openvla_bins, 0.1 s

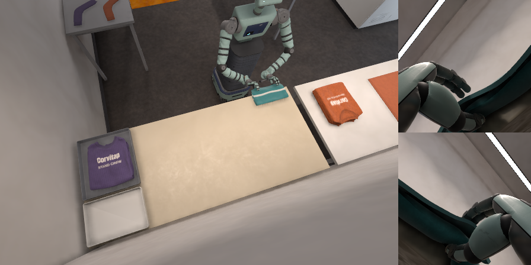R 505 -363 1652, 30 92 -24, 5 -27 -96, 34, tips 13 17 104, 18 63 105, 4 65 105. L 680 -413 1675, 29 92 -25, -5 28 96, 37, tips 13 -15 105, 18 -64 105, 3 -65 105. Base. Camera 1430, 3 -34 -94

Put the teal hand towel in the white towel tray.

129 128 127 128 128 128 108 127 130 128 128 127 127 128 128 128 129 129 127 128 128 128 80 129 122 127 128 132 127 128 129 128 128 128 128
